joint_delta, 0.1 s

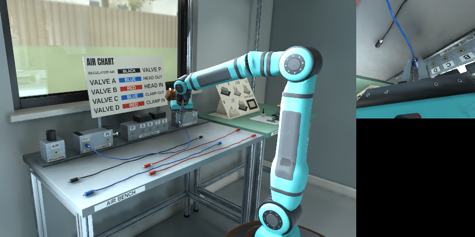R joints 1 -6 114 -16 53 41, 660 -58 104, 34 -23 -91, 55 83 -1, 13. Camera -278 1014 483, 64 -73 -25, -75 -66 1

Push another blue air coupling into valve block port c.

R493520488555463361487
